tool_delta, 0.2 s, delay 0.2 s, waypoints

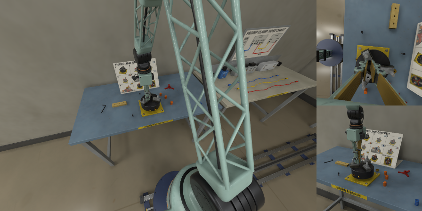R -89 597 629, 1 100 1, -23 -1 97, 12. Camera 745, 0 74 67, 100 0 0

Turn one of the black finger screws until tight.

R500498500501501530488
